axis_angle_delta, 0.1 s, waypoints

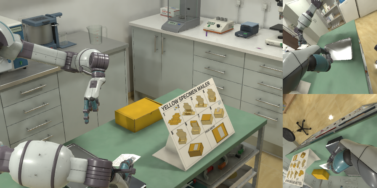R 766 -462 1080, 24 97 -1, 0 -1 -100, 0, tips 21 51 152, 26 65 154, 8 56 79. L 565 18 1036, 10 -2 -99, 14 99 0, 0, tips 44 -96 117, 40 -136 150, 7 -50 80. Base. Camera 886 -1625 1905, -5 90 -42, 100 5 -2

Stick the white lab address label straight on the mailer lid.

right position: -0.9 0.7 0.6; rotation: 0.12 -0.58 0.81 0.6; thumb: 0.3 1.2 -0.4; index: 0.1 -0.9 -0.4; middle: 0.0 -0.1 0.1
left position: 0.0 0.0 0.0; rotation: -0.25 -0.79 0.56 0.1; thumb: 0.1 0.0 0.0; index: 0.0 0.0 0.0; middle: 0.0 0.0 0.0
base: 0.0 0.1 0.0
